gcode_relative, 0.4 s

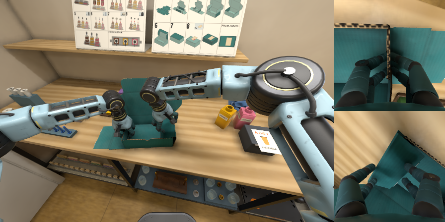R 485 -2 86, 17 -23 -96, -57 77 -28, 59, tips 18 -37 131, 19 38 131, -19 37 131, -19 -37 131. L 471 203 16, 1 0 -100, -6 100 0, 0, tips 19 5 129, 19 -7 129, -19 -3 130, -19 8 130. Base. Head 0 43. Camera 131 0 498, 73 0 -68, 0 -100 0

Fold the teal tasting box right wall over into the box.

T1 G91 G1 X-1.6 Y-11.1 Z-5.4 A6.2 B3.6 C-22.3 S55.2
T1 M100 (index) 0.0 -1.1 -0.1
